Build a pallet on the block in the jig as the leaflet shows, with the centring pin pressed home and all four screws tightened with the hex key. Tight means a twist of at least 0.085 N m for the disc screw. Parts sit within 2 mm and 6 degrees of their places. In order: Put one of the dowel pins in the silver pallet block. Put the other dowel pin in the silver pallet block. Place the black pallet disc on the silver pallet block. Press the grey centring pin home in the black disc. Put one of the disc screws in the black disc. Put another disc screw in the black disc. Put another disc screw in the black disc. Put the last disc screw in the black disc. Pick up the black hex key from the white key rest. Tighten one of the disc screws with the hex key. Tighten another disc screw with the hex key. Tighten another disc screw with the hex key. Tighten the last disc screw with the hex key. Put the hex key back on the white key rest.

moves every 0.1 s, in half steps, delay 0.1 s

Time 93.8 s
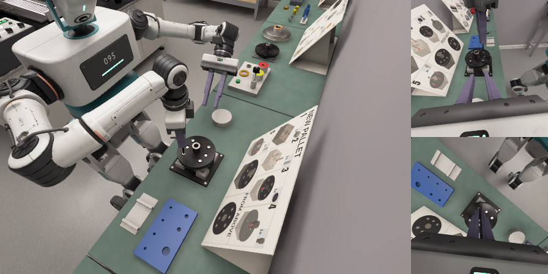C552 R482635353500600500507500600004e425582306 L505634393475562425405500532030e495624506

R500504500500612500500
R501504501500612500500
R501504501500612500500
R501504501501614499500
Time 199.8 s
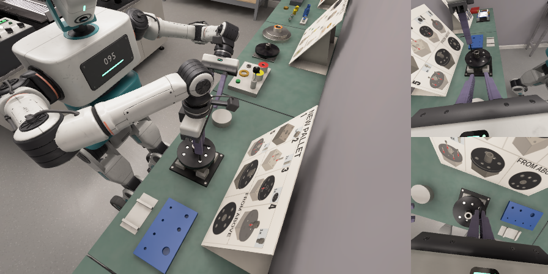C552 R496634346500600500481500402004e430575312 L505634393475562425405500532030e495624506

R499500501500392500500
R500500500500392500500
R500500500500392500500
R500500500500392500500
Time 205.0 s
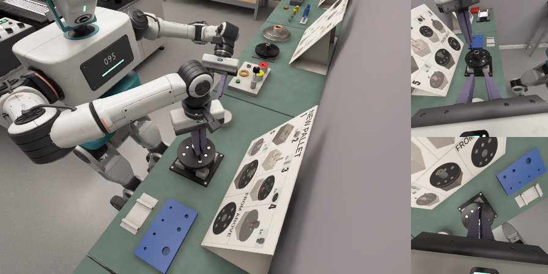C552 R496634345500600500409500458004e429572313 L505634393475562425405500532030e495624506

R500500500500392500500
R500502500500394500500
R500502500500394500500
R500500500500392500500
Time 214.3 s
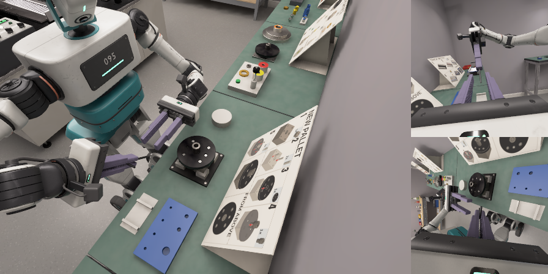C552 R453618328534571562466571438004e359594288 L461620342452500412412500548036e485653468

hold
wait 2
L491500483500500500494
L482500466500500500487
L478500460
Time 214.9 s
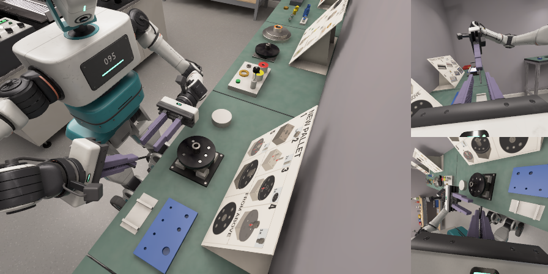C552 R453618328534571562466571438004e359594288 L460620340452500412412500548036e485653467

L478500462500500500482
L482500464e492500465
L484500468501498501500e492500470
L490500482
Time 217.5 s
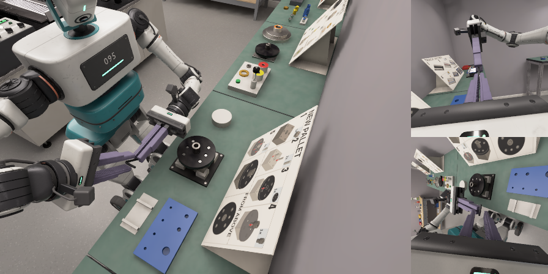C552 R451614324534571562466571438025e358593289 L455620330453501412412499547005e484652457

R476450455 L487540476524500487500
R482464469 L485550472529500484500
R491480483 L487552471532500484500
L488552472532498484500
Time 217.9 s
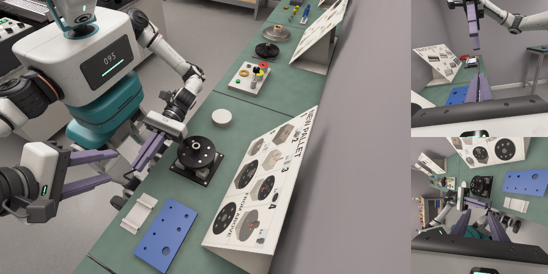C552 R446604316534570562466571438050e359592289 L453627326453516413412500547005e488646452

L487552473531498485500
L487552473529500484500
L488552475531500482500
L488552475531500482500
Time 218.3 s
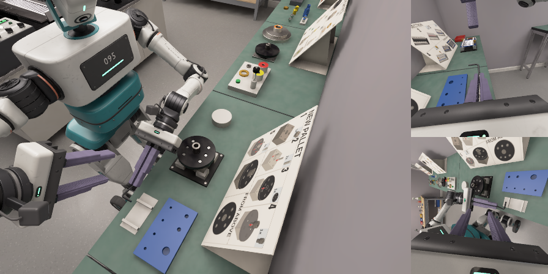C552 R446603314534571562466571438050e359591289 L449640319457544421412499547005e490638441

L488550478529498484500
L491548480528498485500
L494544486522500488500
L496542490515500493500
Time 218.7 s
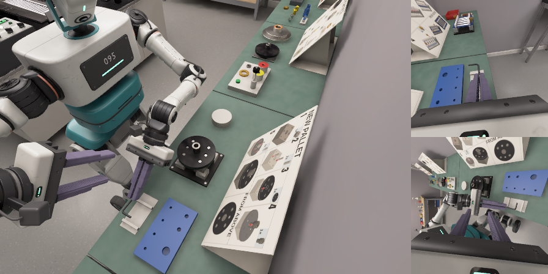C552 R446603314534571562466571438050e359591288 L447651314465565433411499546005e488629429

L497540494507500496500
L496536496
L499522499
L500508500
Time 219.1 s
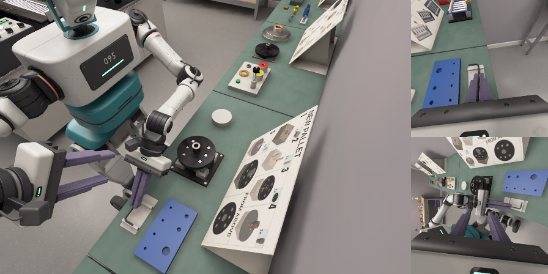C552 R446603314534571562466571438050e359591288 L446660312467571438411500546005e485629425

hold
hold
L500506500
L500512500
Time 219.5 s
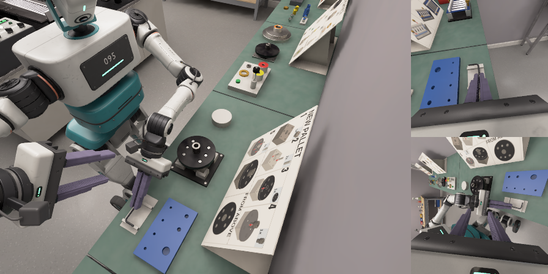C552 R446603314534571562466571438050e359591289 L446661312467571438411500546005e485629426

L500514500
L500514500
hold
hold
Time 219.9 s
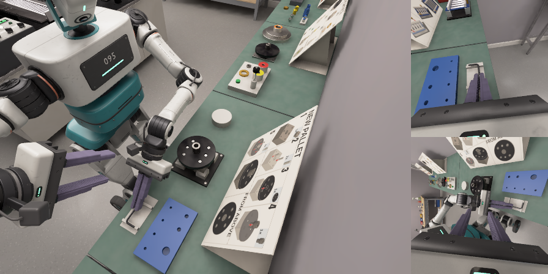C552 R446603314534571562466571438050e359591289 L446664312467571438411500546005e485630426

hold
L500500500500500500520
hold
hold
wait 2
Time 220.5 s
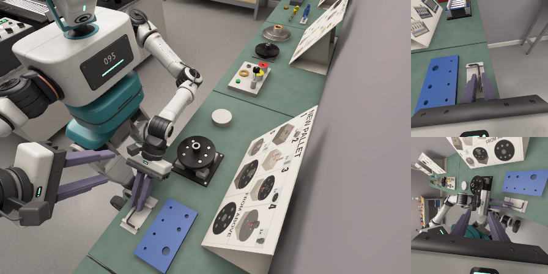C552 R446603314534571562466571438050e359591289 L446664312467571438411500546025e485631426

hold
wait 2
L502468504
L504436510500500500503
L512422531
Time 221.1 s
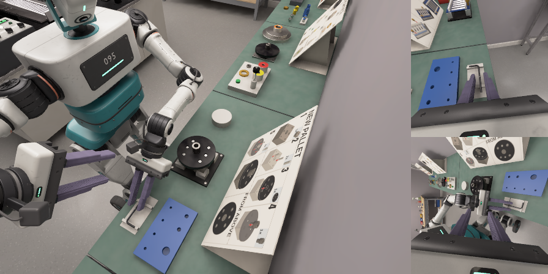C552 R446603314534571562466571438050e359591289 L446662313467571438411499546025e485630426

L521426556500500500507e535480533
L527430573e539486549
L529434580501500501503
L533442584
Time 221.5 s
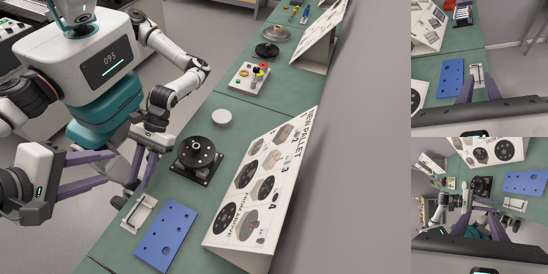C552 R446603314534571562466571438050e359591289 L450646323468571437411500546032e493625433

L536448587500500500504
L539458590500492500500
L542468592501484501503
L545478595501478501500
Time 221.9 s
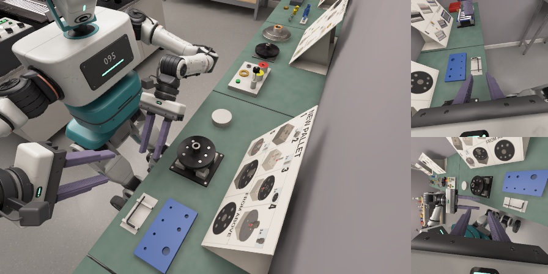C552 R446603314534570562466571438050e359591289 L458634342470571436410500543039e501622448

L549484596501476501504
L550490598503476500500
L550492595501474501503
L549494594501474501500
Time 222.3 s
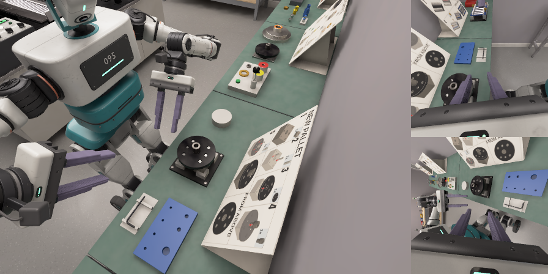C552 R446603314534570562466571438050e359591289 L470629365483571431403500524049e505621468

L548496592500476500500
L539496575501482499500
L528498554503486500500
L516500526
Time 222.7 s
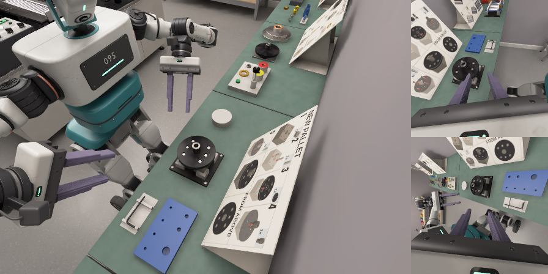C552 R446603314534571562466571438050e359591289 L479628383495570429400501508049e503620490

L504502510
hold
hold
hold
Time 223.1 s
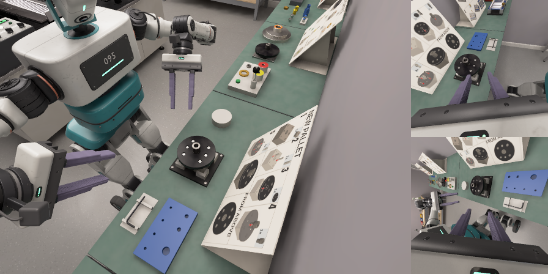C552 R446603314534571562466571438050e359591289 L480628385496571430400500506049e502619494

hold
hold
hold
hold
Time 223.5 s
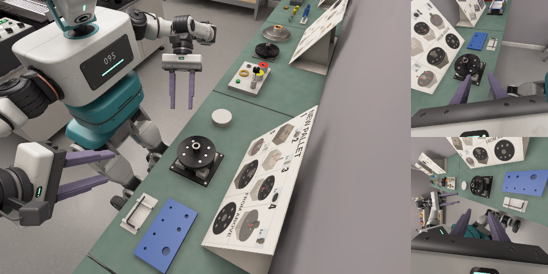C552 R446603314534571562466571438050e359591289 L480628385496571430400500506049e502619494

hold
hold
hold
hold
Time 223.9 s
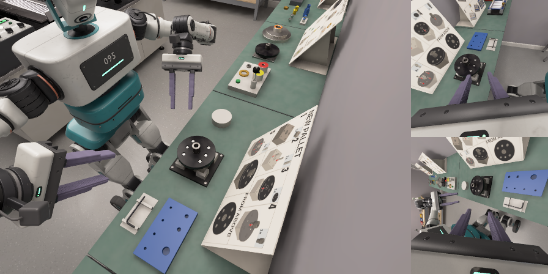C552 R446603314534571562466571438050e359591289 L480628385496571430400500506049e502619494

done
